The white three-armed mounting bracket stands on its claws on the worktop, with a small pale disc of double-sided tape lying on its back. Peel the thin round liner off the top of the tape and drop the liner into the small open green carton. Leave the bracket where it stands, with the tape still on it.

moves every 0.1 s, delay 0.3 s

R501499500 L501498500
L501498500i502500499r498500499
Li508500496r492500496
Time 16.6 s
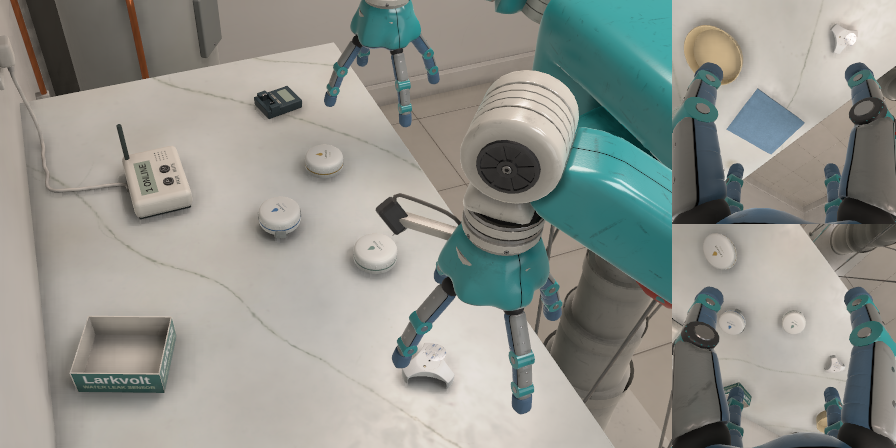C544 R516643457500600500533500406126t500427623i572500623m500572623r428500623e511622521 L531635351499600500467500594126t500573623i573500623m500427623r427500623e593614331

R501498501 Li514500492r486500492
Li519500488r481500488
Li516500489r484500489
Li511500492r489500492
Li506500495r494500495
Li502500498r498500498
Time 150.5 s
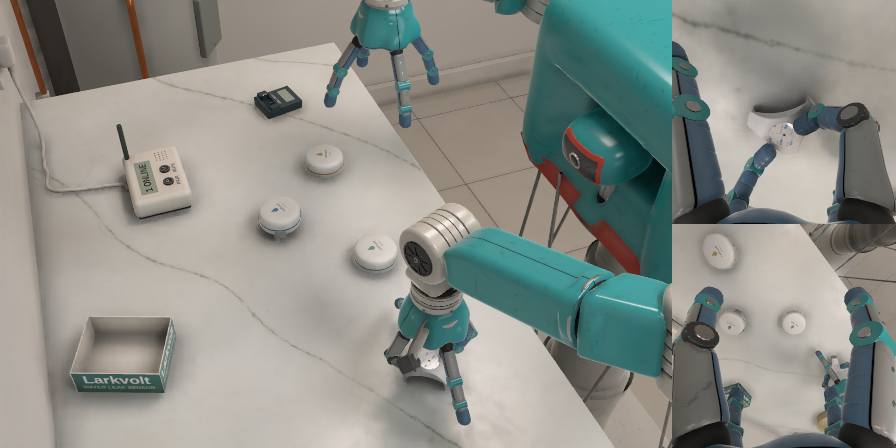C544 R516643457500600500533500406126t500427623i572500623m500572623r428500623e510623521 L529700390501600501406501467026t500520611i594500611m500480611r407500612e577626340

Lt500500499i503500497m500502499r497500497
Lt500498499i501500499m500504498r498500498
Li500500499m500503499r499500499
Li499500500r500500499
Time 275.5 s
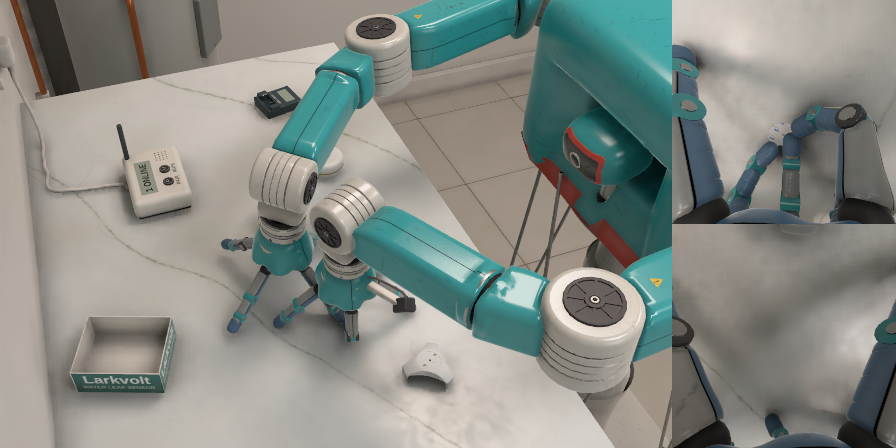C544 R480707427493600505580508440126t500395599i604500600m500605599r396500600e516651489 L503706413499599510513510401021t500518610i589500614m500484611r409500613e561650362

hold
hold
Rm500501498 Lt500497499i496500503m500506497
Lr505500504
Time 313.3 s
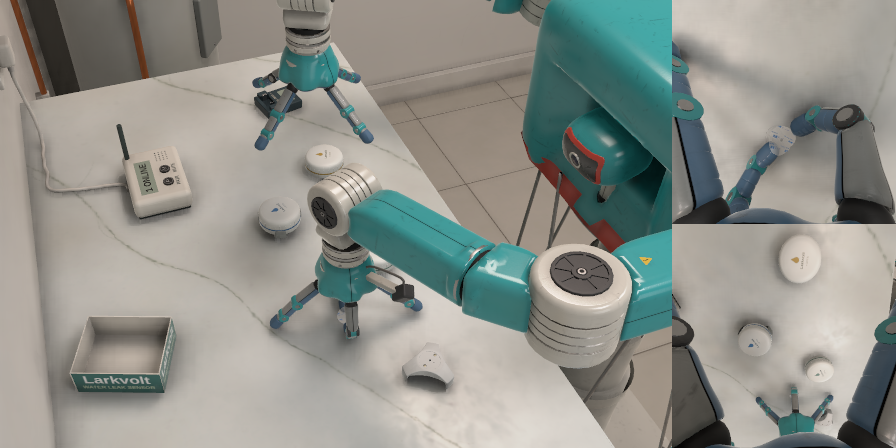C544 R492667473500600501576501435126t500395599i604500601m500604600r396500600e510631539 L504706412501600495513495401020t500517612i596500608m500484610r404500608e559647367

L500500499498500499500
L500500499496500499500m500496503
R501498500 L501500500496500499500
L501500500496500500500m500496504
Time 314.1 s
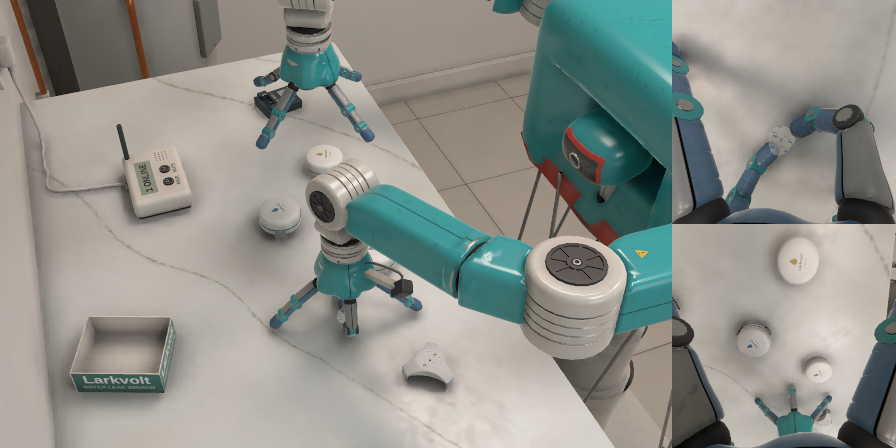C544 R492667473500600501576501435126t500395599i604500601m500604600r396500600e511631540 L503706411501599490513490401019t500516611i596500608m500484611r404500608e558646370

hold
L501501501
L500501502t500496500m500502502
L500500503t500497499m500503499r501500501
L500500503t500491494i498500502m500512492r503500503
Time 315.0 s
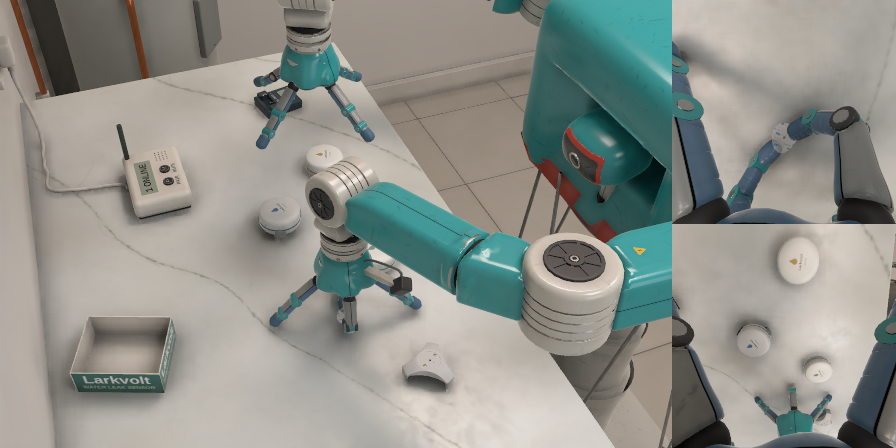C544 R492667473500600501576500435126t500395599i604500601m500604600r396500600e511631540 L503706412502599490513490401010t500512610i596500609m500489609r404500609e558646371

Lt500497499i495500504m500505498r505500504
Lt500499499i494500504m500502499r505500504
Lt500500501m500500501r506500504
Lt500501501m500498502
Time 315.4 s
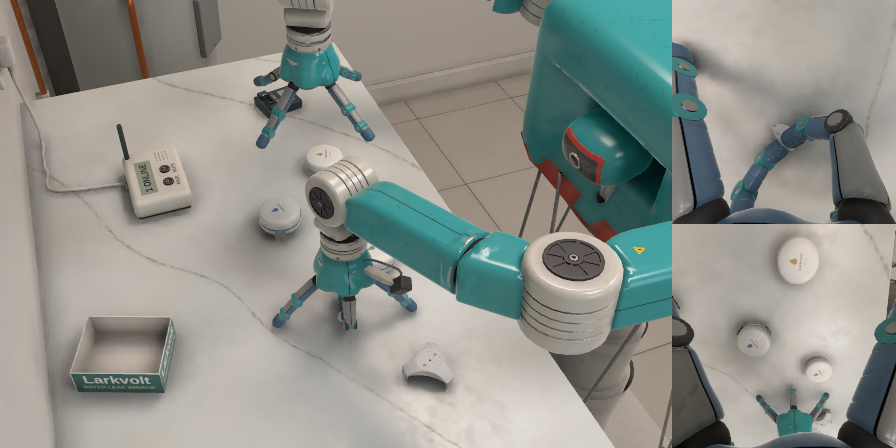C544 R492667473500600501576501435126t500395599i604500601m500604600r396500600e511631540 L503706413501599490513490401000t500507607i590500613m500496605r409500613e558646371

Lt500500502i495500503
Lt500500501m500498502
Li497500502r504500503
Lt500497498m500504498
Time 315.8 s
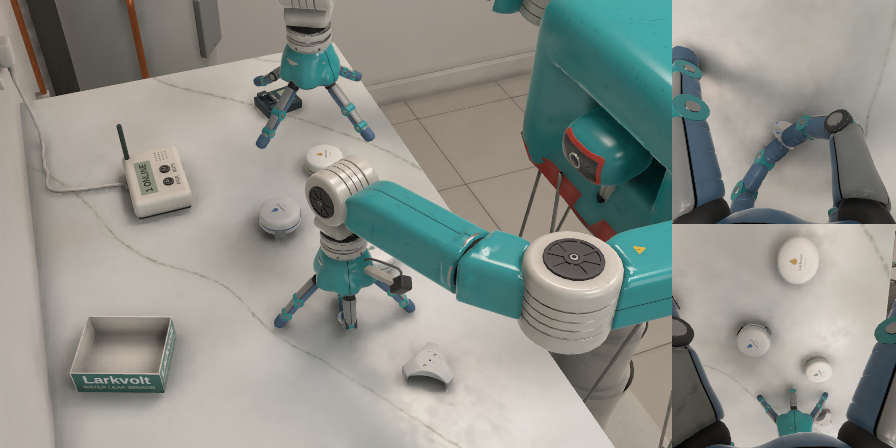C544 R492667473500600501576501435126t500395599i604500601m500604600r396500600e511631540 L503706413501599490513490401000t500507608i588500615m500495607r411500614e558646371

Lt500494496i496500503m500509494r505500503
Li494500504r505500504
Lt500495497m500507495r506500504
Lt500497499i495500503m500506497
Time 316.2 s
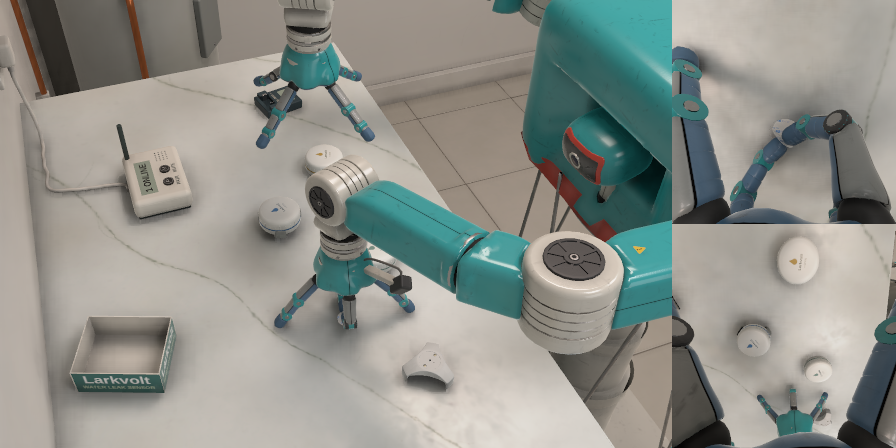C544 R492667473500600501576501435126t500395599i604500601m500604600r396500600e511631540 L503706413501599490513490401000t500507609i588500615m500494608r411500614e558646371

Lt500498500i495500503m500504498r504500503
Lt500499500i494500504m500503498
Lt500500501m500501499
Lt500501501i496500503r501500501
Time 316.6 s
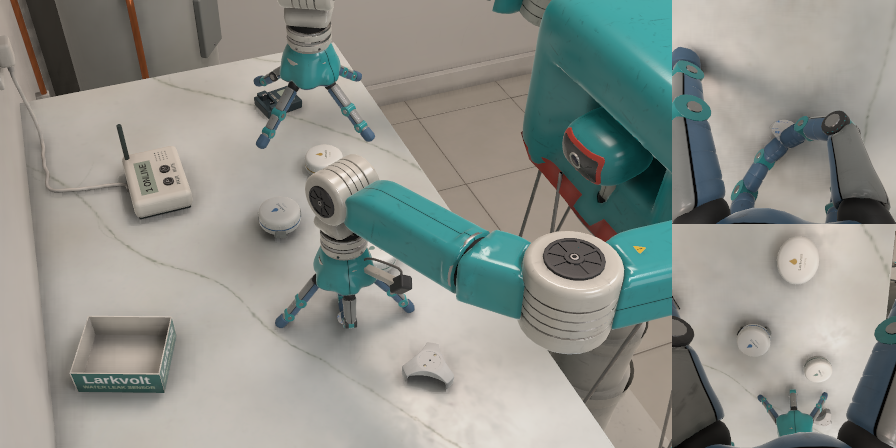C544 R492667473500600501576501435126t500395599i604500601m500604600r396500600e511631540 L503706413501599490513490401000t500505608i587500616m500495608r412500615e558646371

Li499500500m500499500r500500499
Lt500501500i502500498r498500499
Lt500501500i503500497r497500498
Lt500499500i502500499m500501500r496500497
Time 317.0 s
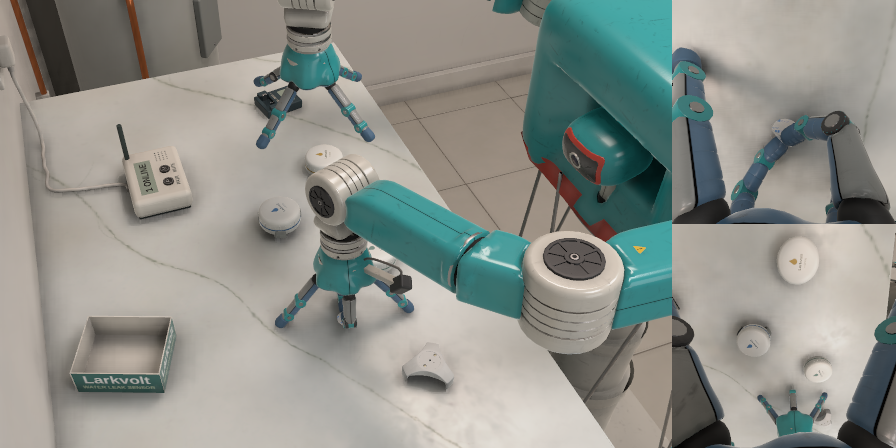C544 R492667473500600501576501435126t500395599i604500601m500604600r396500600e511631540 L503706413501599490513490401000t500506610i587500616m500495609r412500615e558646371

Lt500497499m500504499
L501499500i499500501m500504498r499500499
L501498500t500497498i500500499m500505497
Lt500497498i501500499m500506496r501500501
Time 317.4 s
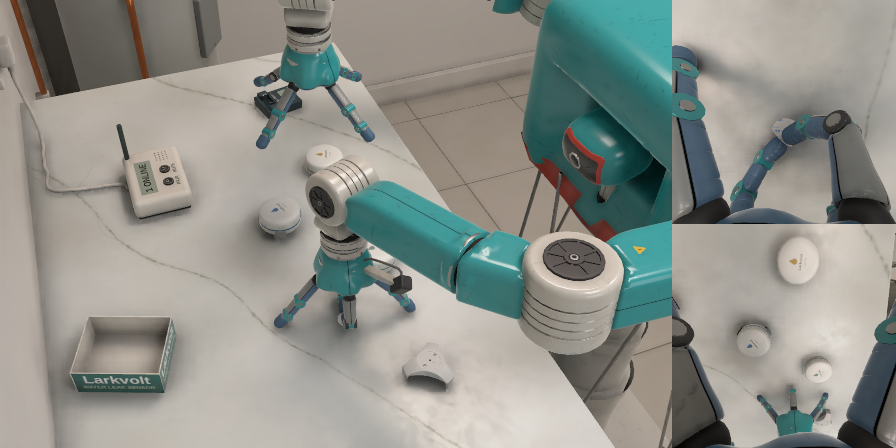C544 R492667473500600501576501435126t500395599i604500601m500604600r396500600e511631540 L503706413501599490513490401000t500507610i589500614m500494609r409500613e558646371

L501498500t500496498i498500501r503500502
Lt500496498i495500504m500507495r504500503
Lt500496497m500508494
Lt500495497i495500504m500509493r505500503
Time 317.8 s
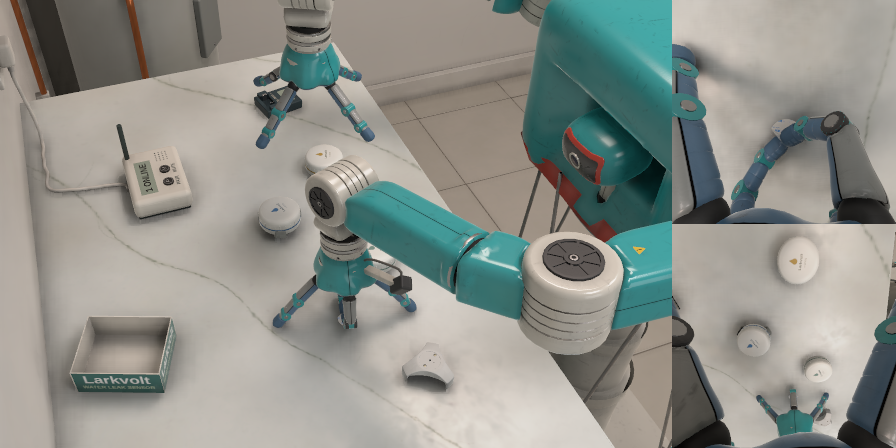C544 R492667473500600501576500435126t500395599i604500601m500604600r396500600e511631540 L503706412501599490513490401000t500505609i590500614m500495610r408500612e558646371

Li497500502m500510492r505500503
Lt500494496i499500501m500511492r505500504
Lm500512491r506500504
hold
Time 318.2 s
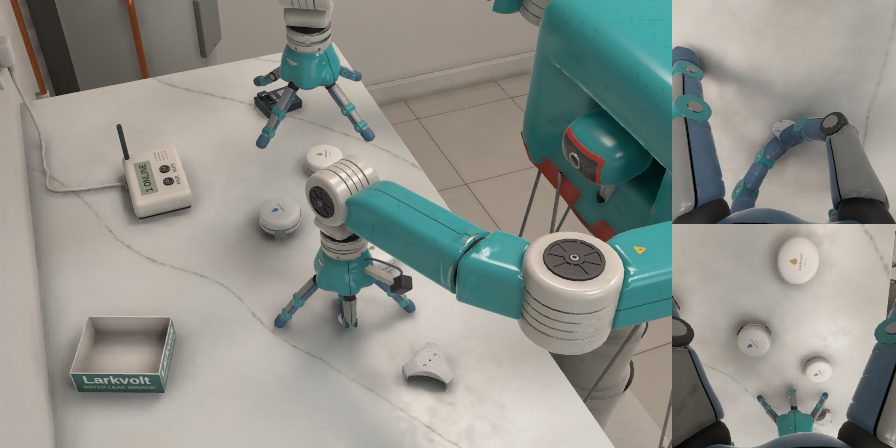C544 R492667473500600501576501435126t500395599i604500601m500604600r396500600e511631540 L503706412501599490513490401000t500505609i588500616m500495610r411500614e558646371

Lt500492495i499500501m500513489r504500503
Lt500492494i498500501r506500504
hold
L501499500i497500502m500514488r503500502
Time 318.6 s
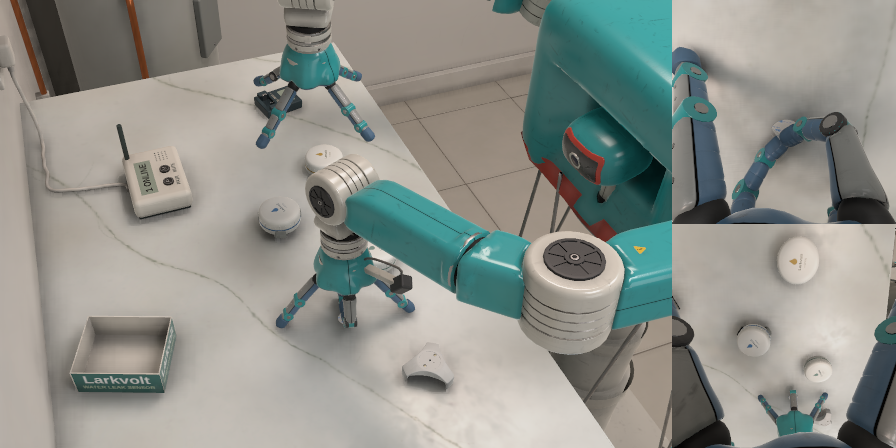C544 R492667473500600501576501435126t500395599i604500601m500604600r396500600e511631540 L503705412501599490513490401000t500505610i587500616m500496610r412500616e558646371

L501498500i495500503r503500502
hold
L501498500
L501497500i496500502r503500502
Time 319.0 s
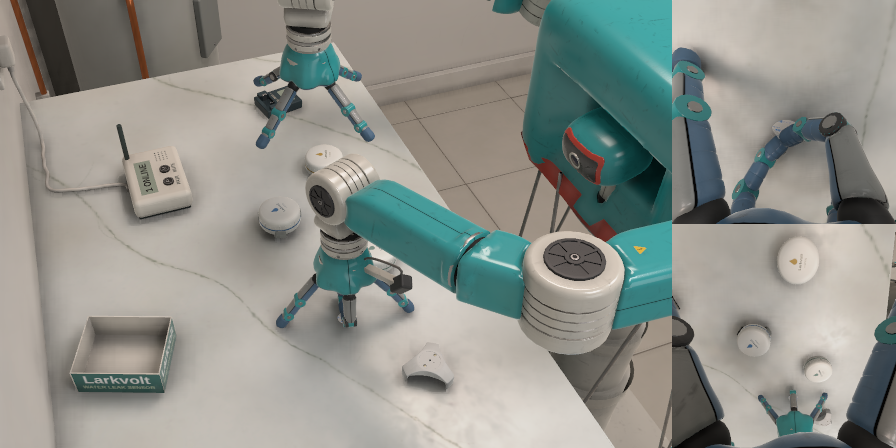C544 R492667473500600501576500435126t500395599i604500601m500604600r396500600e511631540 L503705412501599490513490401000t500504610i587500616m500495610r413500616e558646371

Li496500503r503500502
hold
hold
Li501500499r502500501
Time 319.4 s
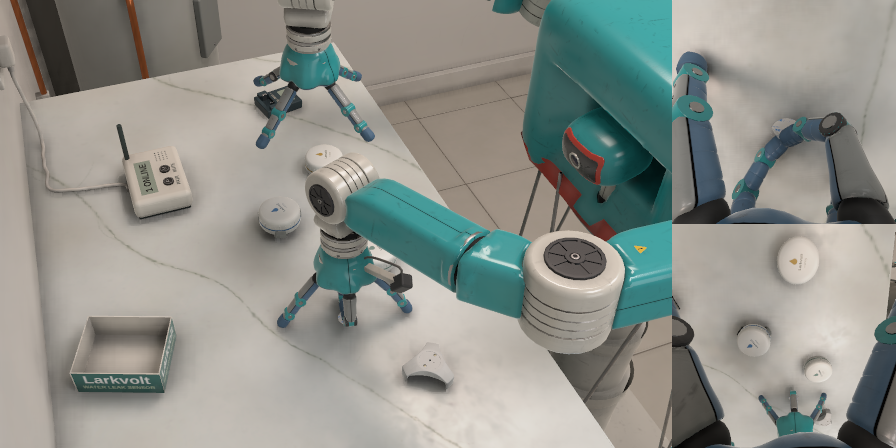C544 R492667473500600501576500435126t500395599i604500601m500604600r396500600e511631540 L503705412501599490513490401000t500504610i583500618m500495610r414500617e558645371

hold
L501499500
Lt500492494i503500498m500514487r503500502
hold
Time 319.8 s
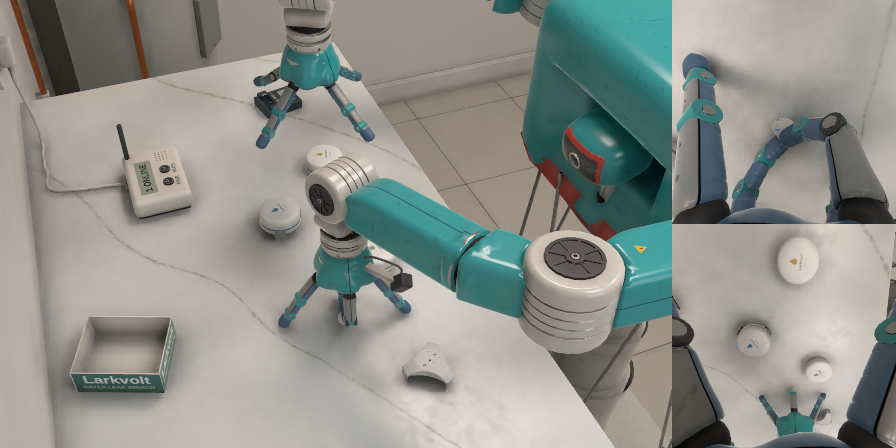C544 R492667473500600501576501435126t500395599i604500601m500604600r396500600e511631540 L503705412501599490513490401000t500504610i582500620m500495610r415500618e558645371

hold
L501498500
L501497500r501500500
L501496500
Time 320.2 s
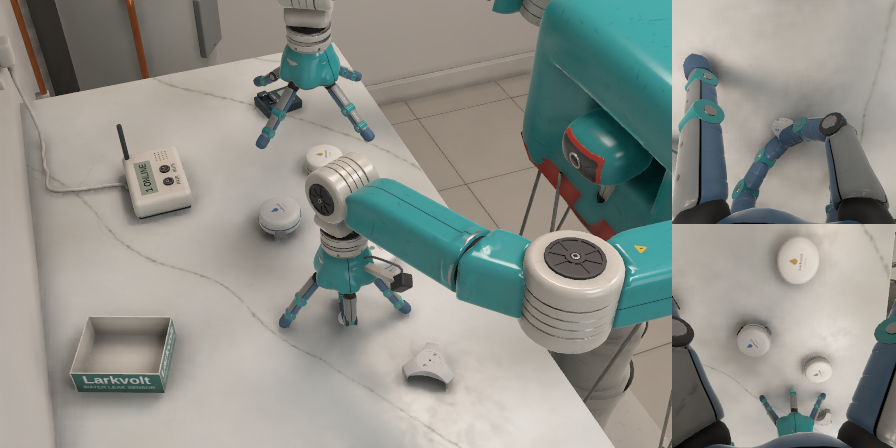C544 R492667473500600501576501435126t500395599i604500601m500604600r396500600e511631540 L503705412502599490513490401000t500504610i582500620m500495610r416500618e558645371

L501496500
L500495500r503500502
Lr505500502
L501497501
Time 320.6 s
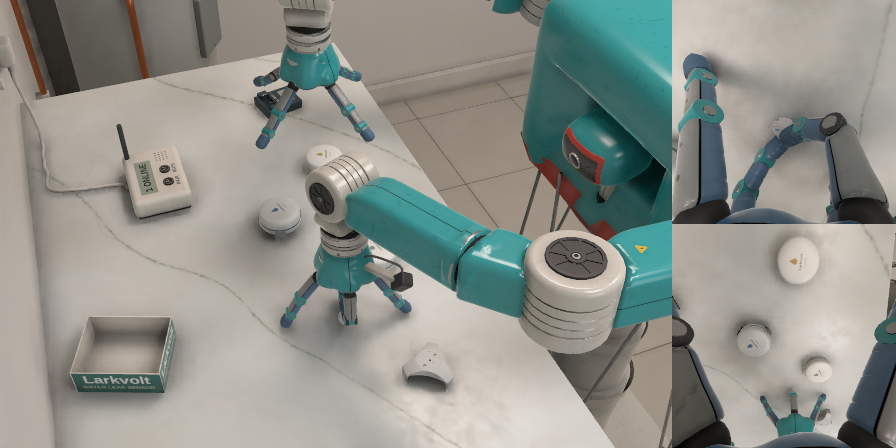C544 R492667473500600501576500435126t500395599i604500601m500604600r396500600e511631540 L503704412501599490513490401000t500504610i582500620m500495610r418500619e558645370

hold
Lr503500501
hold
hold
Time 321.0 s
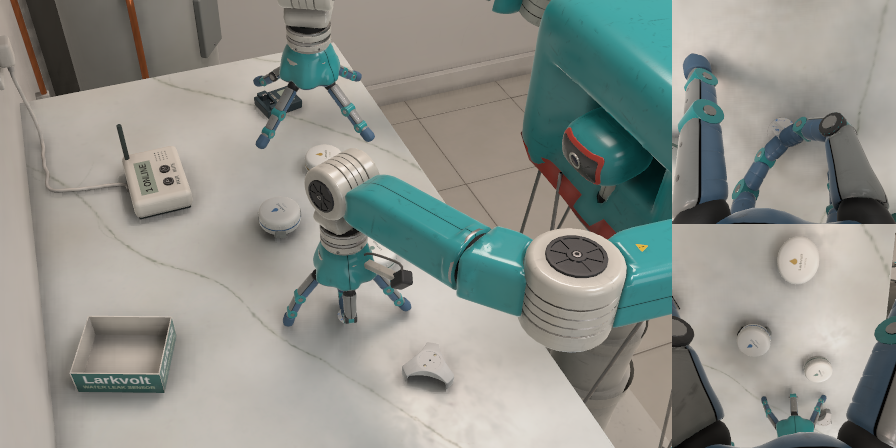C544 R492667473500600501576500435126t500395599i604500601m500604600r396500600e511631540 L503703412501599490513490401000t500504610i582500620m500495610r423500621e558644370

hold
hold
L501498500
hold
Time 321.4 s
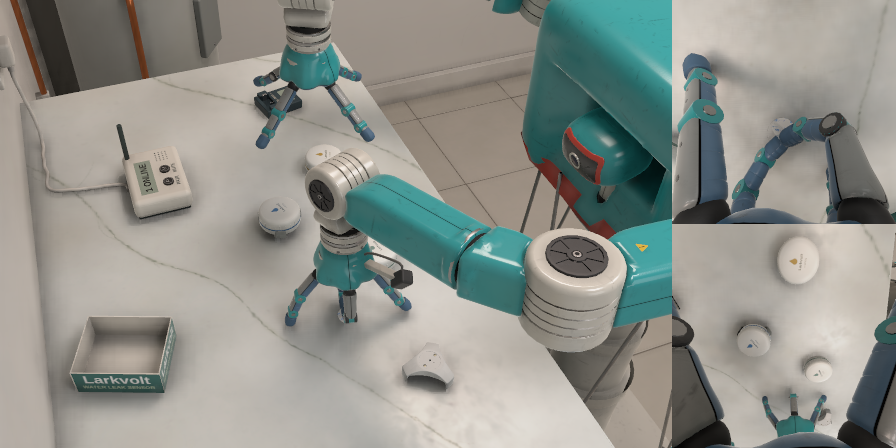C544 R492667473500600501576501435126t500395599i604500601m500604600r396500600e511631540 L503703412501599490513490401000t500504610i582500620m500495610r425500622e558644370

hold
L501498501
hold
L501498501
L502493500
L502487499
L504481497
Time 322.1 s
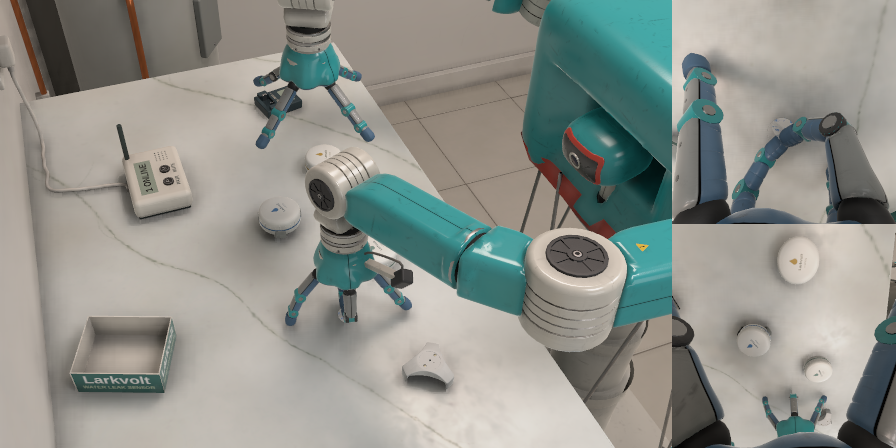C544 R492667473500600501576500435126t500395599i604500601m500604600r396500600e511631540 L503703412501599490513490401000t500504610i582500619m500495610r425500622e558644370

L507477496
L510478493501501500500
L514483490503503500500
L518488486505504500500t500493495m500515486
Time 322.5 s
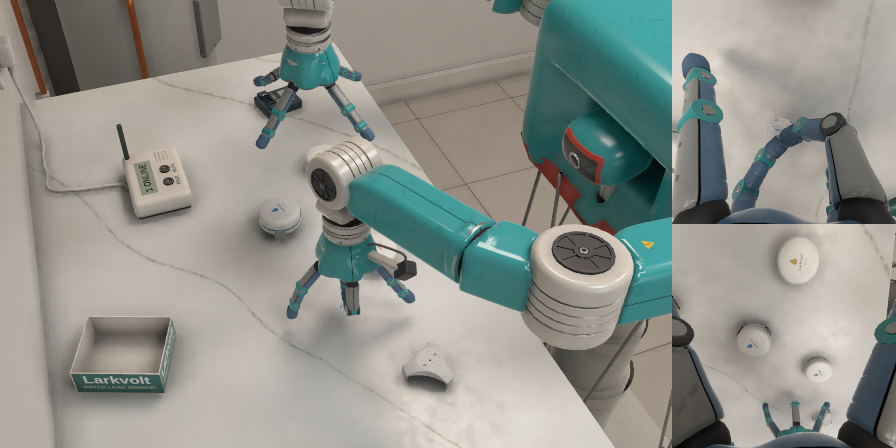C544 R492667473500600501576500435126t500395599i604500601m500604600r396500600e511631540 L504697411501599490513490401000t500504610i582500619m500495610r425500622e558642369

R501499498 L520491484505505500500
R503499491500501501500 L521495483504505500500
R505500481 L522497483504504500500
R507502469502502502500 L523500482503503500500
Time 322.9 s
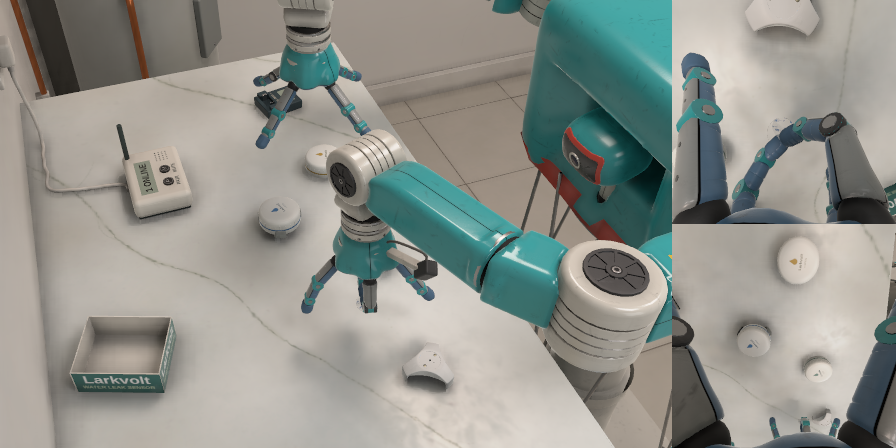C544 R492667473500600501576500435126t500395599i604500601m500604600r396500600e511631540 L510691406501600495509495401000t500504610i582500619m500496610r425500622e562638360

R508505459503503503500e498490461 L522502482
R508506457503503504500e501486459 L521503484
R508507458502503504500 L520503485
R509511460502503503500 L517503488
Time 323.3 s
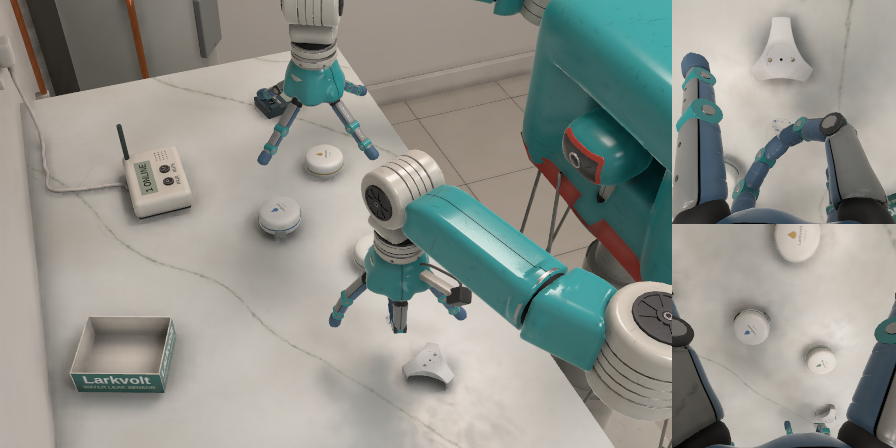C544 R493668463498600503575503434126t500395599i604500601m500604600r396500600e509631532 L519691399500600499503499400000t500504610i583500619m500496610r425500622e569639348

R509514461501502503500 L513502490
R508518462 L510502493
R508520464500500501500 L508501495
R509524465
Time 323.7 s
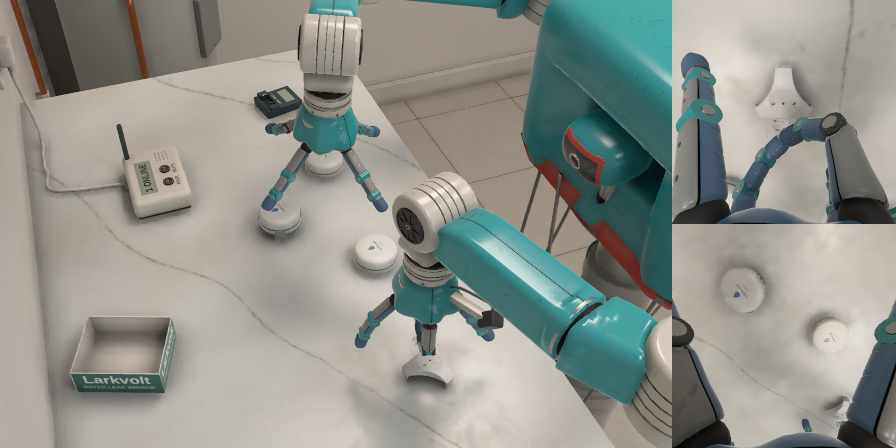C544 R496673444494600507571509431126t500395599i604500601m500604600r396500600e510628514 L527692392500600499503499400000t500504610i583500619m500496610r425500622e575640340

R509525467 L502499499
R507523472
R506520478
R505515483
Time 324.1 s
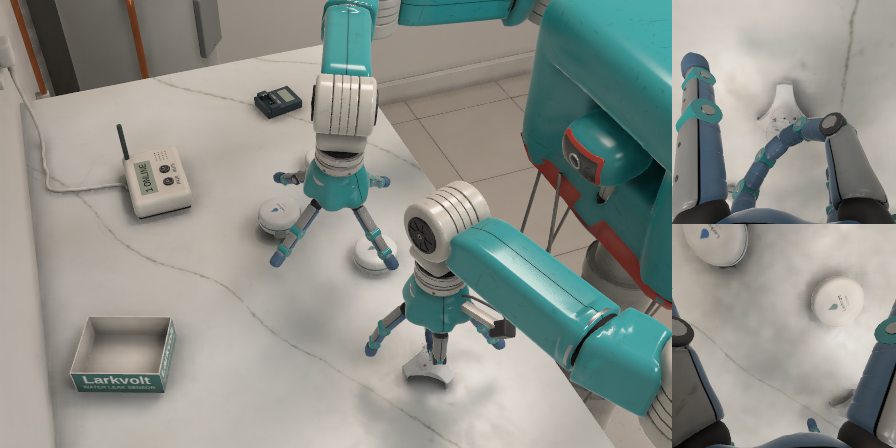C544 R499683428493599507571510430126t500395599i604500601m500604600r396500600e513633498 L529693390500600499503499400000t500504610i583500619m500496610r425500622e578640337

R504510488
R502505494
hold
hold
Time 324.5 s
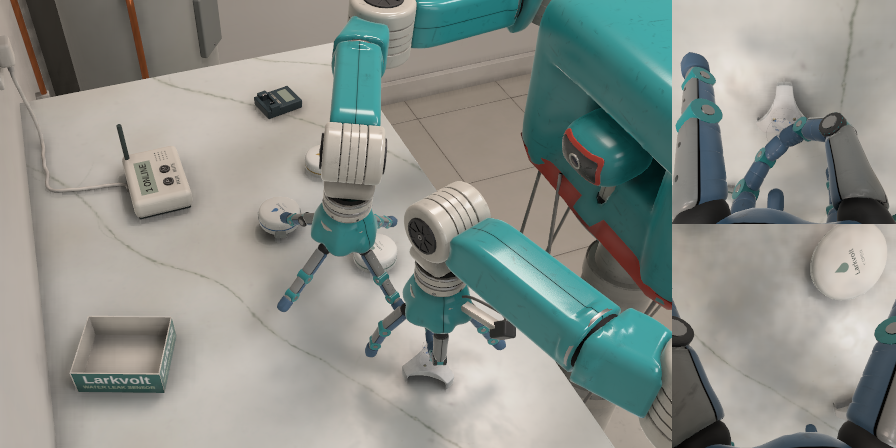C544 R501691419493599507571510430126t500395599i604500601m500604600r396500600e517639487 L529693390500600499503499400000t500504610i583500619m500496610r425500622e578640337

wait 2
L500502500501500500500
L500504500
L500506500
L501506501
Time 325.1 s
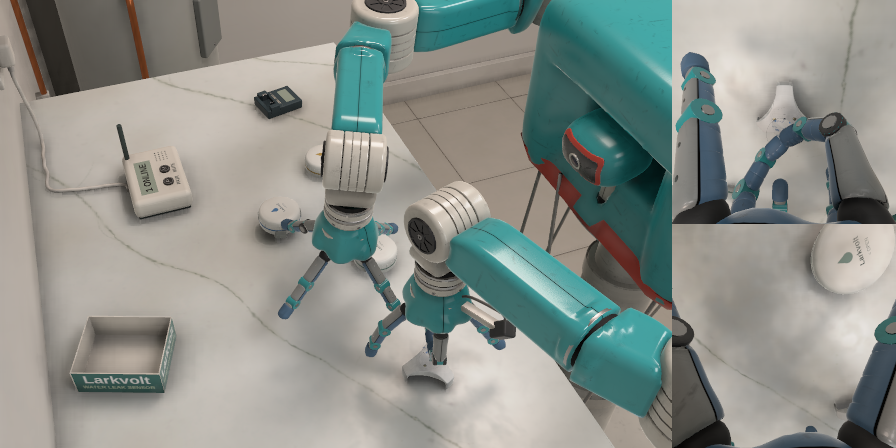C544 R501692418492599507571510430126t500395599i604500601m500604600r396500600e517639486 L529693390500600499503499400000t500504610i583500619m500496610r425500622e578640337

L501504501501500500500
L501502501502500500500
L500501500503500501500
L501501500503500501500
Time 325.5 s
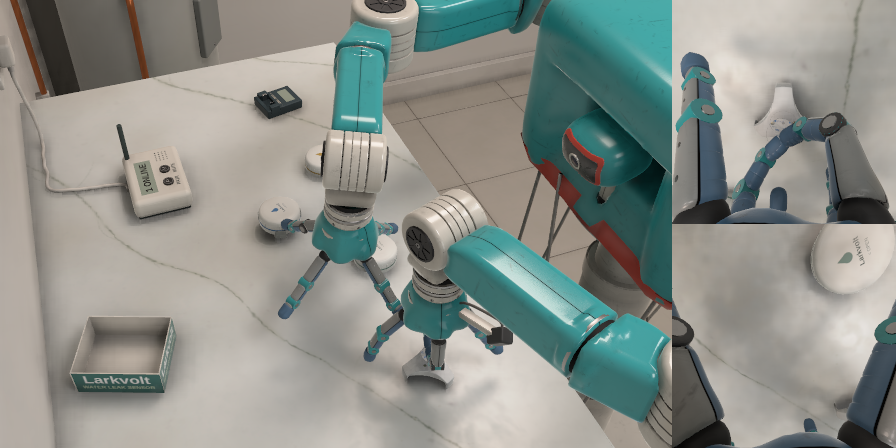C544 R501692418492599507571510430126t500395599i604500601m500604600r396500600e517639486 L529696390500600500503500400000t500504610i583500619m500496610r425500622e578642337

L501501500504500500500
L501501501506500500500
L501501500507500500500
L501500499507500501500
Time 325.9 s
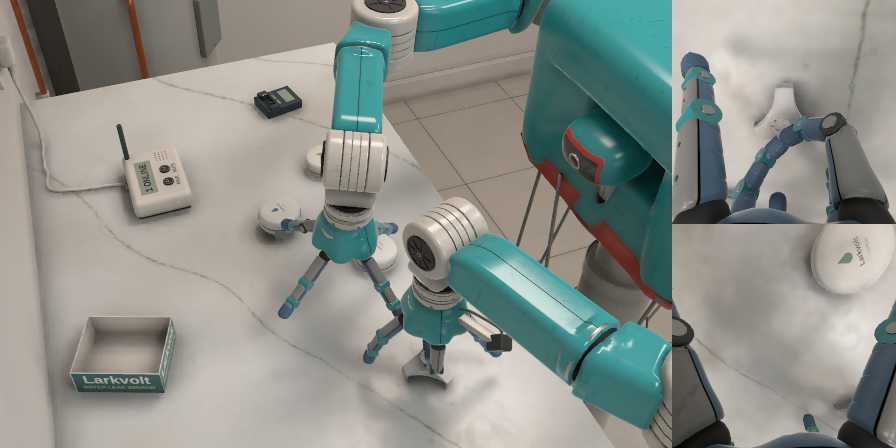C544 R501692418492599507571510430126t500395599i604500601m500604600r396500600e517639486 L529697391500600504503504400000t500504610i583500619m500496610r425500622e579643336

L501500500508500501500
L501500500509500500500
L501500500509500500500
L501500499509500501500
